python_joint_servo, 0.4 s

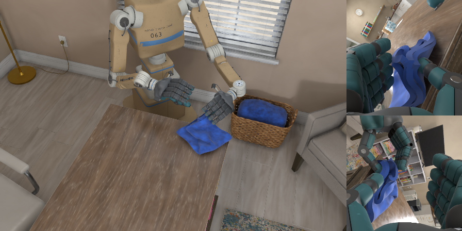R joints 19 19 116 52 -49 -2, 654 -126 932, 79 60 -13, 30 -19 94, 92, tips 0 -56 180, 43 62 184, 14 62 184, -14 62 184, -43 62 184. L joints 54 9 46 93 -65 -49, 753 -49 859, 30 -95 -11, -56 -8 -82, 46, tips 0 37 180, 43 -35 183, 14 -35 183, -14 -35 183, -43 -35 183. Torso joints 366. Camera 1728 -751 2145, -61 31 -73, 45 89 0
right.servo_j([0.340, 0.335, 2.019, 0.903, -0.861, -0.042])
right.gripper.move(0.092)
right.move_thumb(0.000, -0.056, 0.180)
right.move_index(0.043, 0.062, 0.184)
right.move_middle(0.014, 0.062, 0.184)
right.move_ring(-0.014, 0.062, 0.184)
right.move_little(-0.043, 0.062, 0.184)
left.servo_j([0.939, 0.157, 0.807, 1.621, -1.131, -0.858])
left.gripper.move(0.046)
left.move_thumb(0.000, 0.037, 0.180)
left.move_index(0.043, -0.035, 0.183)
left.move_middle(0.014, -0.035, 0.183)
left.move_ring(-0.014, -0.035, 0.183)
left.move_little(-0.043, -0.035, 0.183)
torso.move(0.366)

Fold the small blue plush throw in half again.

right.gripper.move(0.093)
right.move_index(0.043, 0.063, 0.184)
right.move_middle(0.014, 0.063, 0.184)
right.move_ring(-0.014, 0.063, 0.184)
right.move_little(-0.043, 0.063, 0.184)
left.servo_j([0.932, 0.154, 0.813, 1.619, -1.130, -0.859])
left.gripper.move(0.037)
left.move_thumb(0.000, 0.032, 0.180)
left.move_index(0.043, -0.032, 0.183)
left.move_middle(0.014, -0.032, 0.183)
left.move_ring(-0.014, -0.032, 0.183)
left.move_little(-0.043, -0.032, 0.183)
